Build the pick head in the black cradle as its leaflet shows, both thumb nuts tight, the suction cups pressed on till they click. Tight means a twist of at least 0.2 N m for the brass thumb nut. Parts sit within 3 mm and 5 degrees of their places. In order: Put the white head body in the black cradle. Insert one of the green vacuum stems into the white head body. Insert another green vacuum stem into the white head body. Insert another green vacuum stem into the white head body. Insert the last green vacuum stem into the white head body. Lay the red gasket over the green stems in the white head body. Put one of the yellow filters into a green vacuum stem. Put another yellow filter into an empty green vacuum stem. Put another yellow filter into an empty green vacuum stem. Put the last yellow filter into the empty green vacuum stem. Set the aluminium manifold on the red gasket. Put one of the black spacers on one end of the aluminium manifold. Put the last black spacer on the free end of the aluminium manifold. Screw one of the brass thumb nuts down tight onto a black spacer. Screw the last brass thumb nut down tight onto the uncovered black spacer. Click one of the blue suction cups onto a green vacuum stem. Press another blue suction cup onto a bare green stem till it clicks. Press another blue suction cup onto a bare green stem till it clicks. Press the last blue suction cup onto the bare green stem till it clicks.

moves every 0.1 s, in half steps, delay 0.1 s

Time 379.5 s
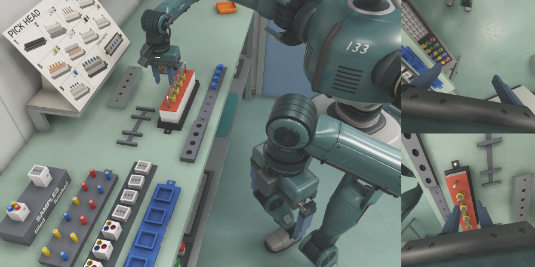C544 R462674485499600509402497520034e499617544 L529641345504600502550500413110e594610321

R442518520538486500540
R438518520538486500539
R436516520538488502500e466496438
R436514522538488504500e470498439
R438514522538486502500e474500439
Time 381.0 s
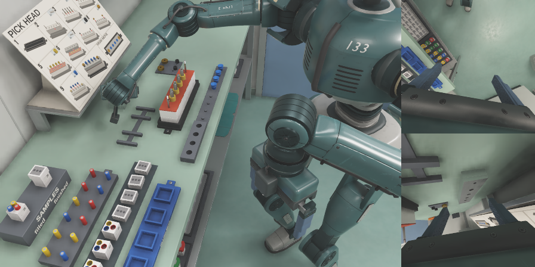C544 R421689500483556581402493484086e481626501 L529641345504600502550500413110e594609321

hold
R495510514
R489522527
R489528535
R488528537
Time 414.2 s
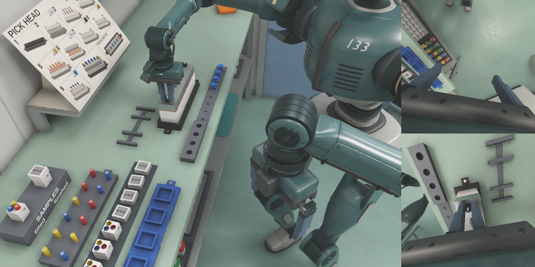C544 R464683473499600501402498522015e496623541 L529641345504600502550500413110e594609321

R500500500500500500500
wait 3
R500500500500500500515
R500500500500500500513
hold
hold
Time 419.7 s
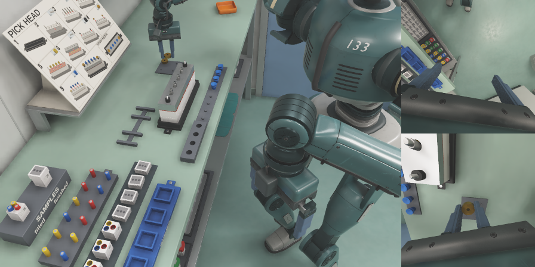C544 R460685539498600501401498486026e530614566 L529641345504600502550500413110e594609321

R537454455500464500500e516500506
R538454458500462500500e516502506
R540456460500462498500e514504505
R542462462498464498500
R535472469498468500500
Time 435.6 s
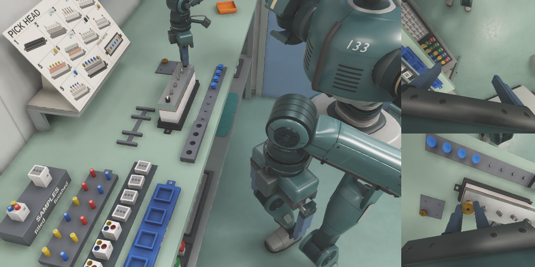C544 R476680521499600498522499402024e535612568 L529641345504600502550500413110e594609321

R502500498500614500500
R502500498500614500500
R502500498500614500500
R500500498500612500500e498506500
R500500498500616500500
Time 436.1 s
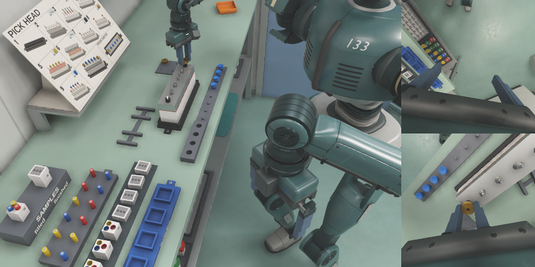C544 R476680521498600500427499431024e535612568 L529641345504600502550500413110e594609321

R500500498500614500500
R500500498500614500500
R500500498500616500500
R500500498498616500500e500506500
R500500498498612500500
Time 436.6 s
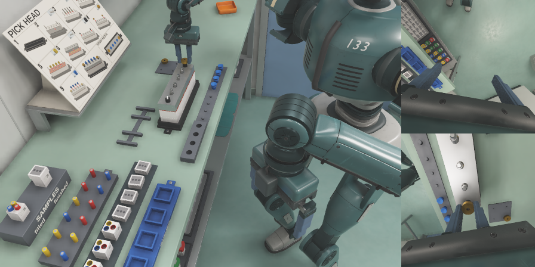C544 R476680521499600502402499518024e534612568 L529641345504600502550500413110e594609321

R500500498500614500500
R500498498500616500500
R500500498500616500500
R500500498500614500500e500500500
R498500498500614500500
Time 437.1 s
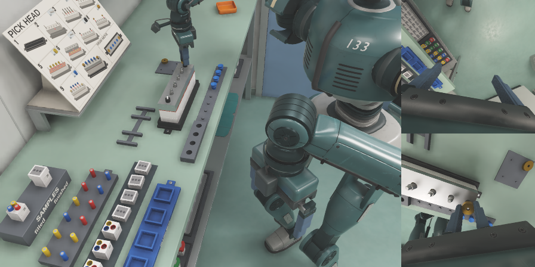C544 R476680521501600502476499597024e534612568 L529641345504600502550500413110e594609321

R498500498500616500500
R498500498500614500500e498502500
R498500498500614500500
R500500498500614500500
R500500498500614500500e502504502
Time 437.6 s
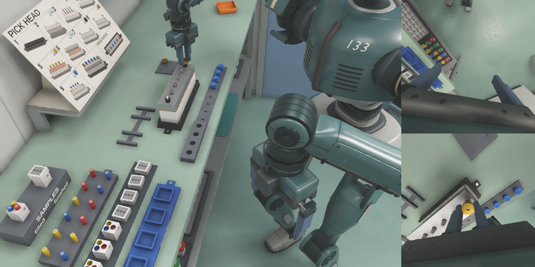C544 R476680521502600500572499570024e534613568 L529641345504600502550500413110e594609321

R500500498500614500500
R500500500500616500500
R500500500500614500500
R500500500500608500500
R500500500500566500500
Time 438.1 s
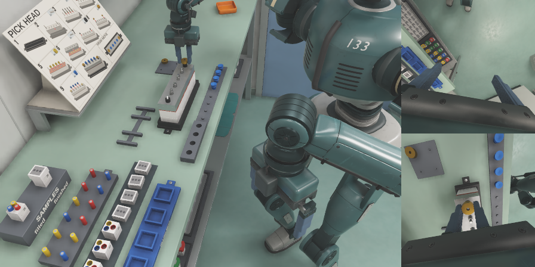C544 R476680521501600498599499483024e534612568 L529641345504600502550500413110e594609321

R500500500500526500500
hold
hold
R500500500500454500515e500506500
R500500500500408500511
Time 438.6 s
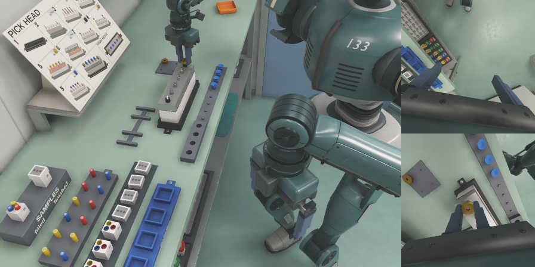C544 R476680521500600498584499446024e534612568 L529641345504600502550500413110e594609321

R500498500500388500500
R500498500500388500500
R500500500500386500500e502504502
R500500500500386500500
R500498498500386502500
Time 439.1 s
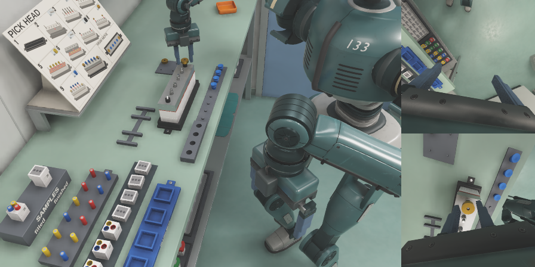C544 R476680521502600499593499536035e534613568 L529641345504600502550500413110e594609321

R500500500500386500500
R500500500500386500500e500502500
R500500500500384500500
R500498500500386500500
R500498500500386500500e502504502
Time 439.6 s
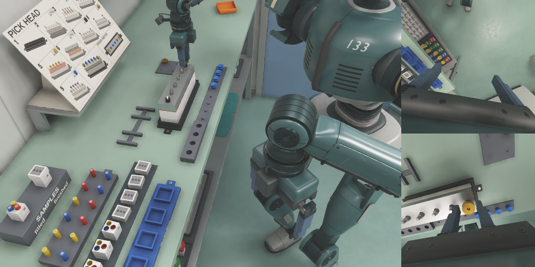C544 R476680521502600501516499599035e534613568 L529641345504600502550500413110e594609321

R500500500500386500500
R500500500500386502500
R500500500500386500500
R498500498500386500500
R498500498500386500500e498506500
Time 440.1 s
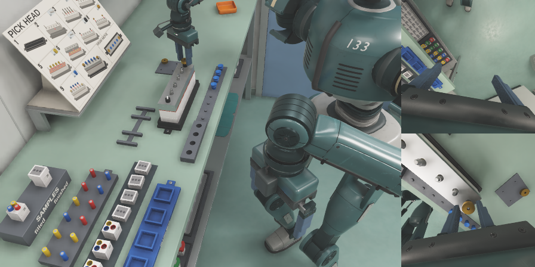C544 R476680521500600502423499564035e535613568 L529641345504600502550500413110e594609321

R500500500500386500500
R500500500500388500500
R500502502500388500500
R500500502500386500500
R500500500500384500500e500502500
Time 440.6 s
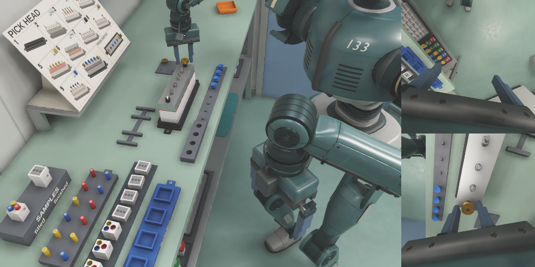C544 R476680521498600501406499466035e534613568 L529641345504600502550500413110e594609321

R500500500500386500500
R500500500500388500500
R500500500500386500500e502504502
R502500500500386500500
R500500500500386500500
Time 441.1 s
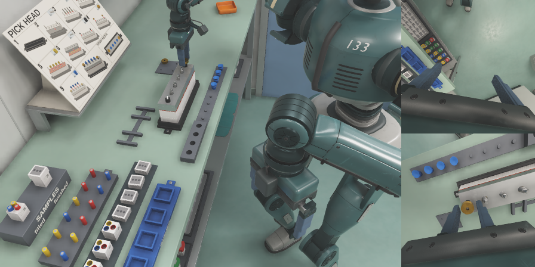C544 R476680521498600499482499402035e535613568 L529641345504600502550500413110e594609321

R502502500502402500478
R500500500500480500500
R500500500500562500500e500504500
R500500500500606500500
R500500500500614500500
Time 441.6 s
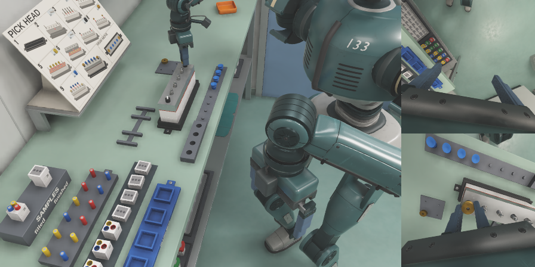C544 R476680521499600498521499402024e535613568 L529641345504600502550500413110e594609321

R500500500500616500500
R500500500500614500500e498506500
R502500500500614500500
R502500500500614500500
R502500500500614500500
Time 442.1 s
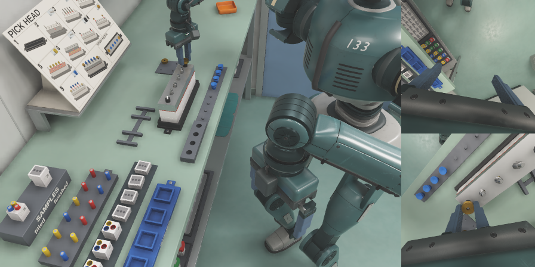C544 R476680521498600500426499432024e535613568 L529641345504600502550500413110e594609321

R500500498500614500500
R500500498500614500500e502504502
R500500498500614500500
R500500498500614500500
R500500498500614500500
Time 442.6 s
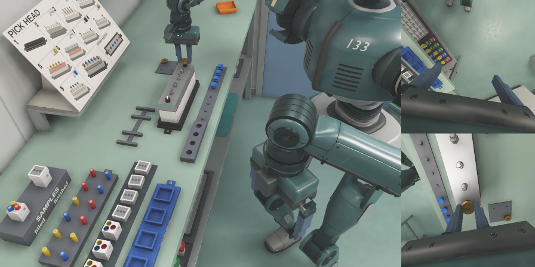C544 R476680521499600502404499529024e535613568 L529641345504600502550500413110e594609321

R498500498500614500500
R498500498500614500500e498502500
R498500498500614502500
R498498498500614502500
R498498498500614500500e498504500
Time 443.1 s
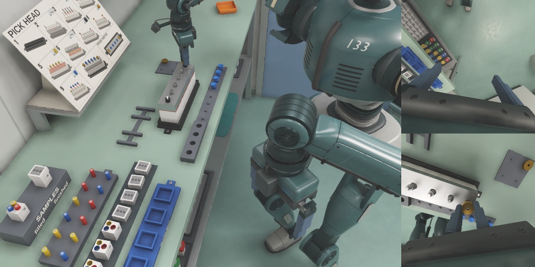C544 R476680521501600502467499594024e534613568 L529641345504600502550500413110e594609321

R498498500500614500500
R498500498500614502500
R498500498500614502500
R498500498500612500500e498504500
R498500500500614500500
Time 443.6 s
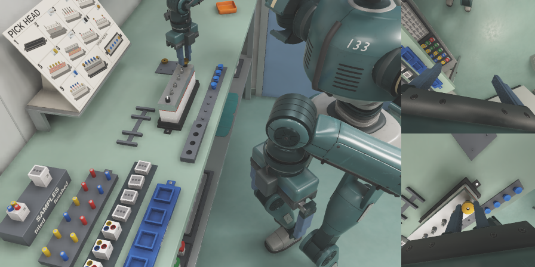C544 R476680521502600500572499569024e534612568 L529641345504600502550500413110e594609321

R498500500500614500500
R498500500500614500500
R498500500500614500500e502504502
R498500500500606500500
R498500500500568500500
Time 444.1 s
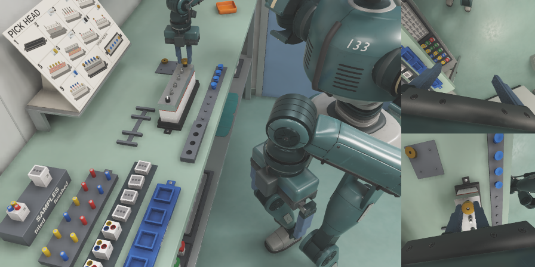C544 R476680521501600499596499473024e534613568 L529641345504600502550500413110e594609321

R500500500500526500500
hold
hold
R498500500500454500514
R498500500500408500511
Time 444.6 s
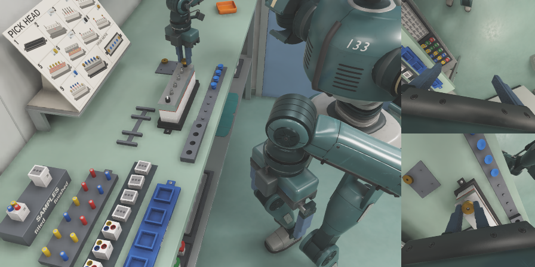C544 R476680521501600498584499445024e534613568 L529641345504600502550500413110e594609321

R500500500500388500500
R500500500500386500500e500504500
R502500500500386500500
R502500498500386500500
R500498500500386500500
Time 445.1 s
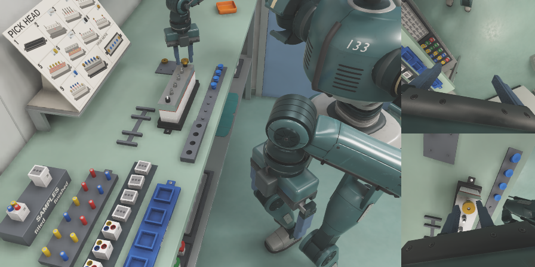C544 R476680521502600499593499536035e534613568 L529641345504600502550500413110e594609321

R500500500500384500500e502506502
R500500500500386500500
R500500500500386500500
R500500500500386500500
R500500500500388500500
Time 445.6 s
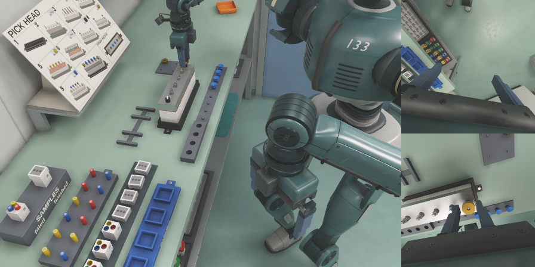C544 R476680521502600501516499599035e534613568 L529641345504600502550500413110e594609321

R500500500500386500500e500502500
R500500500500386500500
R500500500500388500500
R500500500500386500500
R500500500500386500500e500504500
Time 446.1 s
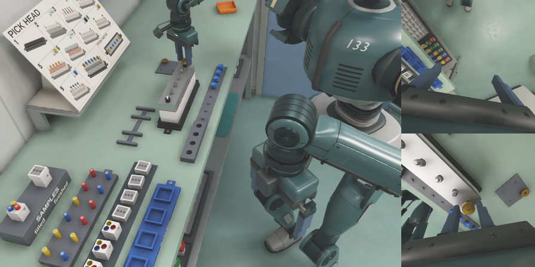C544 R476680521500600502423499564035e534613568 L529641345504600502550500413110e594609321

R500500500500386500500
R500500500500386500500
R500500500500386500500
R498500500500386500500e498506500
R498500500500386500500
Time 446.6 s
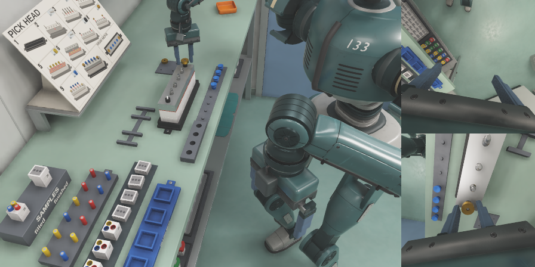C544 R476680521498600501403498475035e534612568 L529641345504600502550500413110e594609321

R500500500500386500500
R500500500500386500500
R500500500500386500500
R500500500502386500500e498506500
R500500500502388500500
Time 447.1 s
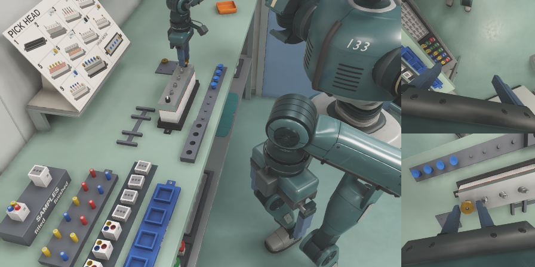C544 R476680521498600499483498401035e534612568 L529641345504600502550500413110e594609321

R500500500500394500500
R500502502500430498500
R500502502500480500478
R500502500500542500500
R502500500500588500500
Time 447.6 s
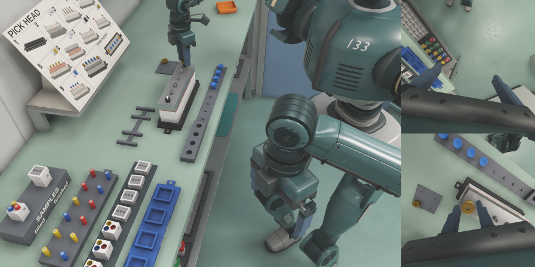C544 R476680521499600498550499414030e534613568 L529641345504600502550500413110e594609321

R502500500500608500500e500506500
R500500500500612500500
R502500500500612500500
R502500498500614500500
R502500498500612500500
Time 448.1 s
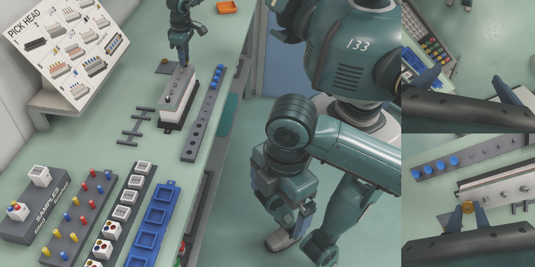C544 R476680521498600499461499408026e534613568 L529641345504600502550500413110e594609321

R502502498500614500500e500502500
R502500498498614500500
R500500498498612500500
R500500498498614500500
R500500498500612500500e498504500
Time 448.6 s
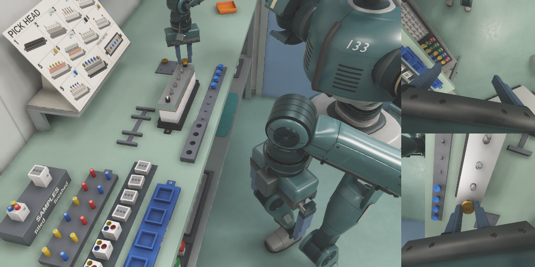C544 R476680522499600501401499486026e535613568 L529641345504600502550500413110e594609321

R498500498500612500500
R498500498500612500500
R498500498500614502500
R498500498500614502500e500504500
R500500500500612500500
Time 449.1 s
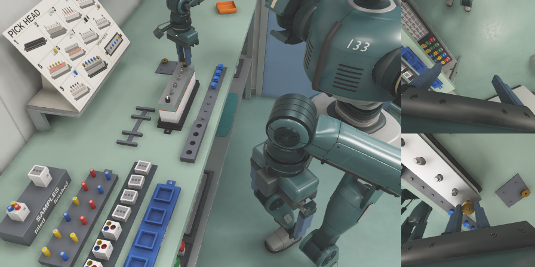C544 R476680521500600502429499570025e534612568 L529641345504600502550500413110e594609321

R500500500500614500500
R500500498500612500500
R500498498500612500500e502502502
R500498498500612500500
R498498498500614500500
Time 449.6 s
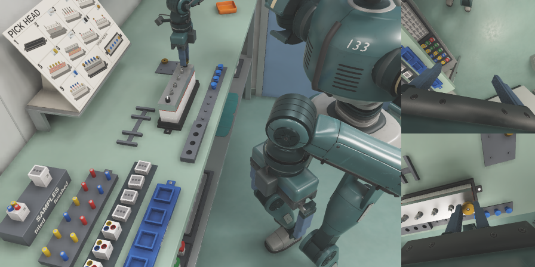C544 R476680521502600501533499594024e534613568 L529641345504600502550500413110e594609321

R498498498500616500500
R498500498500608500500e502504502
R500500500500496500500
hold
hold
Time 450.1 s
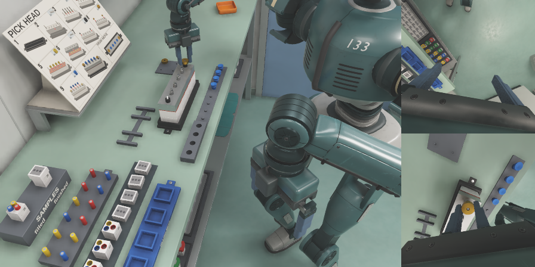C544 R476680521502600500587498550025e534613568 L529641345504600502550500413110e594609321

hold
hold
R498500500500508500500
R498500502500516500500
R498500502500514500500
hold
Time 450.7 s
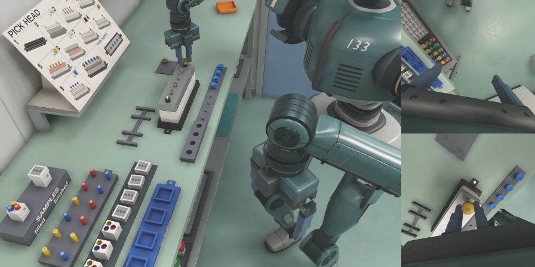C544 R476680521502600500583498555024e534613568 L529641345504600502550500413110e594609321

hold
hold
hold
R500500500500504500514
hold
hold
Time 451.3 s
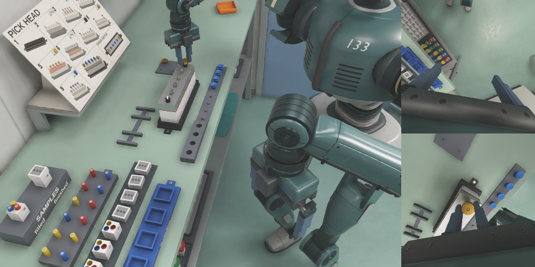C544 R476680521502600500585498553025e534613568 L529641345504600502550500413110e594609321

hold
R500500500500480500500
R500500500500446500500
R500500500500420500500
R500500500500412500500
